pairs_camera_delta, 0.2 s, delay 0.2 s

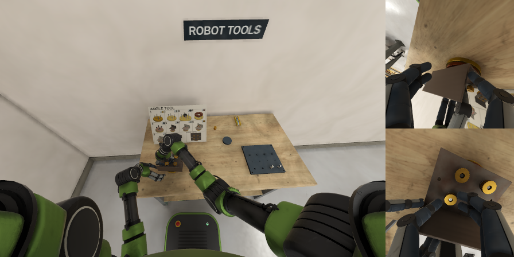R -174 224 845, 0 62 78, 90 -33 27, 28, tips 0 -23 145, 12 22 147, -12 22 147. L -209 272 805, 61 35 72, -58 -42 70, 69, tips 0 44 145, 12 -42 146, -12 -42 146. Base. Head 0 52. Camera 887, 0 -62 -78

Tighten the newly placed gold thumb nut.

R: position x=+1 y=+8 z=+9 grip=+1 index index_x=+0 index_y=+0 index_z=+0 middle middle_x=+0 middle_y=+0 middle_z=+0 | L: position x=+0 y=+0 z=+0 grip=+1 index index_x=+0 index_y=+0 index_z=+0 middle middle_x=+0 middle_y=+0 middle_z=+0 | base forward=+0 left=+0 turn_left=+0.0 | head pan=-0.1 tilt=+0.0
